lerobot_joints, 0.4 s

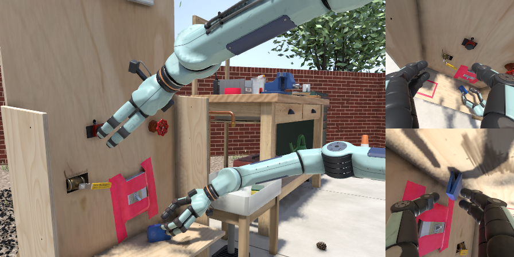R joints 17 81 45 48 -54 22 -140, 967 -75 65, 69 46 -56, -68 68 -27, 46, tips 0 -35 176, 15 34 178, -15 33 178. L joints -27 31 -28 80 -22 19 127, 861 220 433, 84 -2 -55, 26 -87 42, 100, tips 0 63 177, 15 -60 178, -15 -60 178. Torso joints 25. Camera 299 706 477, 58 -81 -7, -81 -58 1
{"right_j1.pos": 16.8, "right_j2.pos": 81.4, "right_j3.pos": 45.3, "right_j4.pos": 48.0, "right_j5.pos": -54.3, "right_j6.pos": 21.6, "right_j7.pos": -139.9, "right_grip.pos": 30, "right_thumb_x.pos": 0.0, "right_thumb_y.pos": -35.0, "right_thumb_z.pos": 176.0, "right_index_x.pos": 15.2, "right_index_y.pos": 33.5, "right_index_z.pos": 177.7, "right_middle_x.pos": -15.2, "right_middle_y.pos": 33.4, "right_middle_z.pos": 177.8, "left_j1.pos": -27.4, "left_j2.pos": 31.2, "left_j3.pos": -27.9, "left_j4.pos": 79.7, "left_j5.pos": -21.6, "left_j6.pos": 19.4, "left_j7.pos": 127.1, "left_grip.pos": 66, "left_thumb_x.pos": 0.0, "left_thumb_y.pos": 62.6, "left_thumb_z.pos": 176.7, "left_index_x.pos": 15.2, "left_index_y.pos": -60.1, "left_index_z.pos": 178.4, "left_middle_x.pos": -15.2, "left_middle_y.pos": -60.1, "left_middle_z.pos": 178.4, "t1.pos": 24.8}

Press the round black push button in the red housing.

{"right_j1.pos": 22.2, "right_j2.pos": 65.5, "right_j3.pos": 38.2, "right_j4.pos": 71.1, "right_j5.pos": -53.5, "right_j6.pos": 12.5, "right_j7.pos": -125.7, "right_grip.pos": 30, "right_thumb_x.pos": 0.0, "right_thumb_y.pos": -35.1, "right_thumb_z.pos": 176.0, "right_index_x.pos": 15.2, "right_index_y.pos": 34.1, "right_index_z.pos": 177.5, "right_middle_x.pos": -15.2, "right_middle_y.pos": 33.5, "right_middle_z.pos": 177.8, "left_j1.pos": -27.4, "left_j2.pos": 31.1, "left_j3.pos": -27.9, "left_j4.pos": 79.7, "left_j5.pos": -21.6, "left_j6.pos": 19.4, "left_j7.pos": 127.1, "left_grip.pos": 66, "left_thumb_x.pos": 0.0, "left_thumb_y.pos": 62.3, "left_thumb_z.pos": 176.7, "left_index_x.pos": 15.2, "left_index_y.pos": -60.5, "left_index_z.pos": 178.3, "left_middle_x.pos": -15.2, "left_middle_y.pos": -60.5, "left_middle_z.pos": 178.3, "t1.pos": 24.8}
